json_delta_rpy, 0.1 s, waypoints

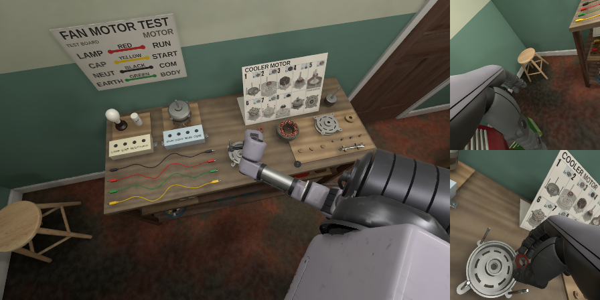R 333 -453 110, 0 0 -100, 42 -91 0, 25, tips 15 24 125, 22 63 125, 5 64 125, -12 43 56, -28 40 51. L 265 414 197, 0 0 -100, -99 -14 0, 96, tips 15 12 123, 26 -105 124, 5 -106 125, -16 -106 122, -40 -102 103. Base. Head -57 65. Camera 193 -51 953, 23 -35 -91, -84 -54 0

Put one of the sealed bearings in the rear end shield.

{"right": {"position": {"x": 21.5, "y": 5.6, "z": -12.4}, "rotation": {"roll": 0.1, "pitch": -0.3, "yaw": 0.4}, "grip": 0.11, "thumb": {"thumb_x": 1.3, "thumb_y": 15.3, "thumb_z": -3.4}, "index": {"index_x": -1.0, "index_y": -6.6, "index_z": -1.8}, "middle": {"middle_x": 0.0, "middle_y": -7.3, "middle_z": -2.8}, "ring": {"ring_x": 0.2, "ring_y": -0.4, "ring_z": 0.2}, "little": {"little_x": 0.4, "little_y": -0.8, "little_z": 0.6}}, "left": {"position": {"x": 0.5, "y": 0.3, "z": 0.2}, "rotation": {"roll": -0.4, "pitch": -0.2, "yaw": -0.2}, "thumb": {"thumb_x": 0.0, "thumb_y": -0.1, "thumb_z": 0.0}, "index": {"index_x": 0.0, "index_y": 0.1, "index_z": 0.0}, "middle": {"middle_x": 0.0, "middle_y": 0.1, "middle_z": 0.0}}, "base": {"forward": 0.1, "left": 0.0, "turn_left": 0.0}}
